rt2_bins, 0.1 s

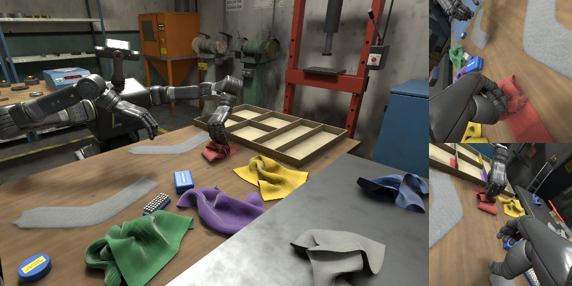R 590 -152 934, 9 10 -99, 63 76 14, 45, tips 15 16 124, 21 77 126, 4 77 126, -13 78 122, -28 80 109. L 696 123 858, 20 7 -98, 6 99 8, 0, tips 19 -48 121, 22 -60 126, 4 -54 124, -13 -52 122, -27 -54 109. Base. Camera 1329 -550 1272, -64 65 -42, 72 70 -2

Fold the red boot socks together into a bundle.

0 128 128 128 128 128 128 134 128 128 128 128 128 128 128 128 128 128 128 128 128 128 128 128 125 127 134 125 126 255 128 128 128 128 129 128 128 128 128 128 128 128 128 128 128 128 128 128
